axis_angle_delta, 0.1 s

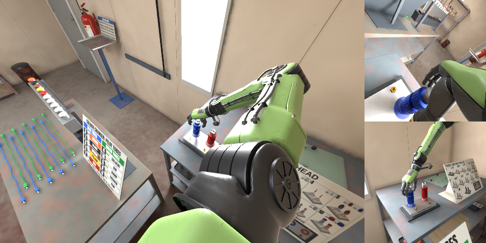R 354 -532 976, 6 -11 -99, 95 31 2, 61, tips 15 9 124, 23 85 125, 6 85 125, -10 40 66. Base. Head -52 50. Camera 98 -61 1633, 39 -51 -77, -79 -61 0

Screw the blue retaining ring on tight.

position: -0.1 0.0 0.0; rotation: 0.45 0.52 0.72 0.3; gripper: 6.1; thumb: 0.0 0.0 0.0; index: 0.0 0.0 0.0; middle: 0.0 0.0 0.0; ring: 0.0 0.0 0.0
base: 0.0 0.0 0.0
